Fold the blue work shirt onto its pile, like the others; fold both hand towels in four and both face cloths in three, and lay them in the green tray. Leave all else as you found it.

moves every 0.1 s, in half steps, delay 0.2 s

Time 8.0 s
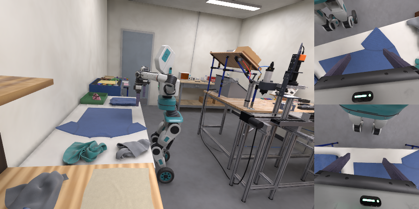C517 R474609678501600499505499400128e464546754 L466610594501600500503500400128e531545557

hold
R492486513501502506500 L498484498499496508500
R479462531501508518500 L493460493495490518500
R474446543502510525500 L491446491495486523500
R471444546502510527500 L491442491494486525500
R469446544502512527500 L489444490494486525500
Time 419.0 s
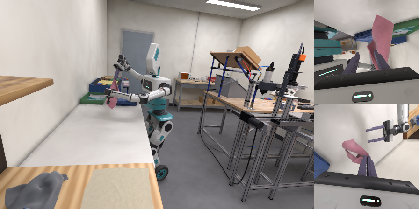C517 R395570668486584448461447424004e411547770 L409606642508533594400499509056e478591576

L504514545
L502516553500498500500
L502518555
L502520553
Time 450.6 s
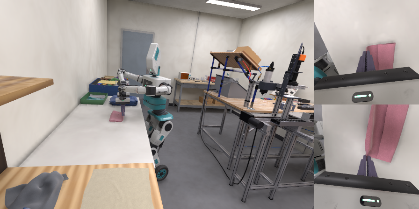C517 R419648665506599491402505483004e397559740 L429646606506599508402507483003e491569564

R460502494501500494500 L455502491501500494500
R460504494501500494500 L455506491499502494500
R460506494501500494500 L455508491499502494500e456502540
R460508494501500494500e499506494 L455510491499500494500
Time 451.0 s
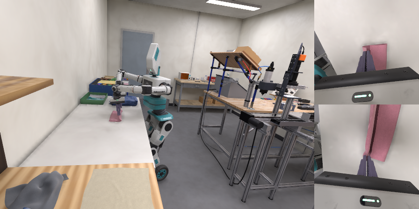C517 R410648663512599492402511483004e396562741 L419646604511599509402513484003e482571571

R462512495501500494500e497508490 L457514492501500494500
R466516495503500494500 L461524492501500494500
R470524496503500494500 L465532491499500496500
R474528496501500496500 L471538494499500496500
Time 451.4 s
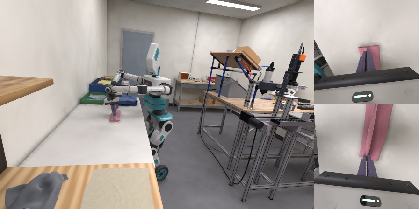C517 R402650662517598493403516483004e396564739 L410649602517598510403518485003e472574581

R480530499501500496500 L477538495499500496500
R486524500501500496500 L484532496
R492518499 L492522497500500500500
L496512497500500500500
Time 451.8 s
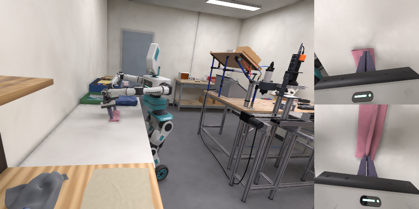C517 R397656661521598494403520483004e395569736 L405657601520597510404522485003e466580590

R498504500
hold
hold
L500500500500500500500
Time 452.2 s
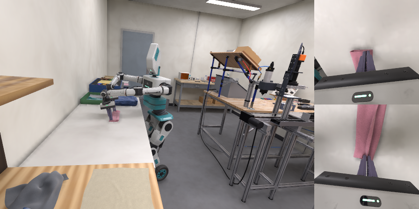C517 R397657661521598494403520483005e395569736 L404658601520597510404522485003e465581591

hold
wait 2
L500500500
hold
hold
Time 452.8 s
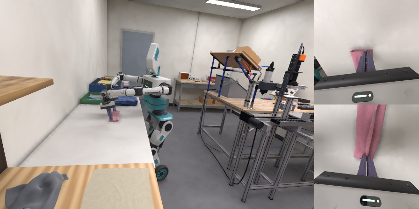C517 R397657661521598494403520483005e395569736 L404657601520597511404522485003e465580591

hold
R500502500500500500526 L500502500500500500527
hold
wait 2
R500500500
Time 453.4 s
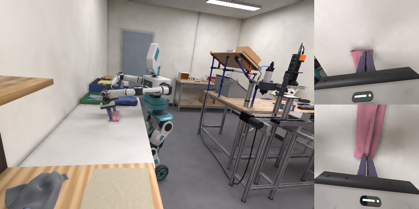C517 R397657661521598494403520483017e395569736 L404657601520597511404522485012e465581591

hold
hold
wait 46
R496486499 L496490497
R490466499500498500500 L494474497500500502500
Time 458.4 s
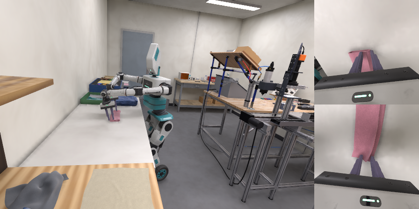C517 R397657661521598494403520483031e395569736 L404658601520597511404522485030e465580591

R490456499500506502500 L495454495493502505500
R494458497501518506500 L502440488480504509500
R498462500501526508500 L507430479474506514500
R502466502501528510500 L513428469474506514500e536432461
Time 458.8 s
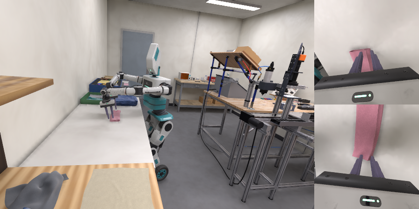C517 R395650661520598493403519487031e395565737 L403650600518598506403518485030e467574588

R503472505501528510500 L517428464474504512500
R504478503501528510500 L520428462474504512500
R502486500501528508500 L522430459474506512500
R504492501501528506500 L522430457475506508500
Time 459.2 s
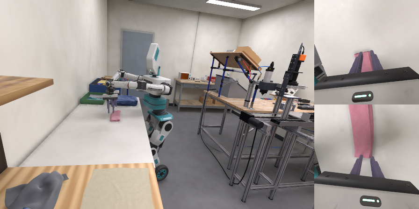C517 R396643661510599490401511508031e397560741 L406634593506599485401504486030e475560580

R504496501502528502500 L523432455475504504500
R504500501500528500500 L525432451474504500500
R506500499500526498500 L528432445474504498500e526452500
R506500499500526498500e502490498 L530434444474502498500e529456498
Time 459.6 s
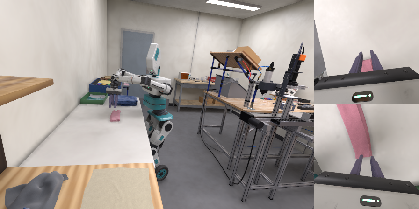C517 R396641662504599490405507529031e397558742 L411618583499594465401495490030e482551577

R506500499500526498500 L533438442474502498500e529466494
R506500499500526498500 L531440440476502499500
R507500497498526498500 L531440440476502497500
R506500499498526498500 L531440440476502497500
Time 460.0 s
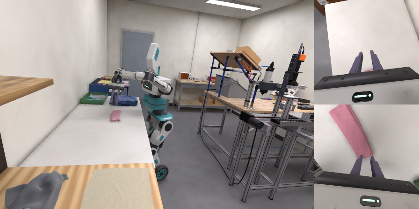C517 R398642662504599489413508548031e398556742 L418604571499585448400495494030e489542575

R506502499499524496500 L531440440476504499500
R506502499501524496500 L531440438476504499500
R506502499500526498500 L531440438476502499500e537474493
R504502499500526498500 L531438438476502499500e539474496
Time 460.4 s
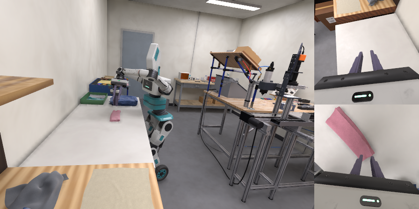C517 R399642662504599487424511564031e398556743 L425590557498574433400495497030e497537573

R504502499500528498500 L531438440476502499500e539480494
R504504499500528498500 L531438440478502497500e537484493
R504506499501528496500 L531438442480502497500
R504508499501530496500 L531438442480502497500
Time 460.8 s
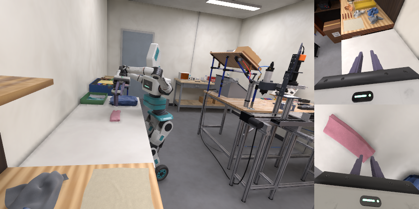C517 R400642661502599487440512579031e398555742 L432576543498562421400496500030e506533571

R504512499501532496500 L529440442480502497500
R502514498501530496500 L528440444480502497500
R502516498501530496500e501494492 L528438445480502497500
R502518498500530498500e501494492 L528438444480502497500
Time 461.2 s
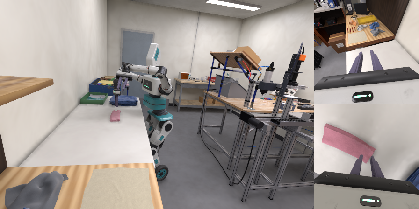C517 R402645661502599487460513591031e398555741 L439563530498549413400499502030e515531569

R502514498500526498500 L525448451484500498500
R502512498500518498500 L519462464488500498500
R502508500500510498500 L511478479
L503492492496500499500
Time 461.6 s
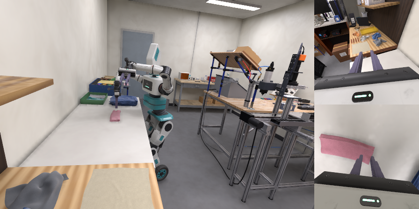C517 R402648661502599487480513597031e398555740 L445550519498538408400501503030e521530568

hold
hold
R500500500500500502512
R500506500499502506500
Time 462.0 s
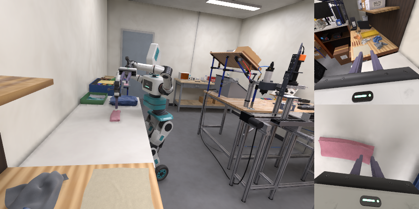C517 R402649661502599487483513598031e398555740 L446548517498536407400502503030e522530568

R500514500498506512500
R500520500498508516500
R502524500497508518500
R502526500496506514500
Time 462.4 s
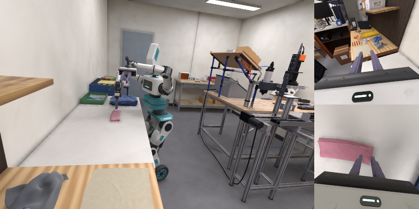C517 R402651661495599486485513598043e398554739 L446548518498536407400502503030e522530568

R500526500497502508500
R498522500499500504500
R498516500
hold
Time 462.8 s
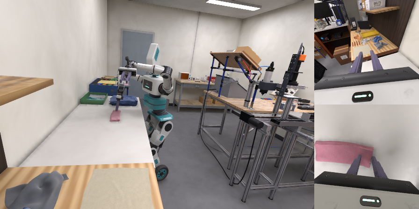C517 R403656661486598484487514598043e398555736 L446548518498536407400502503030e522530568

hold
hold
R500502500
R500504500
R500506500
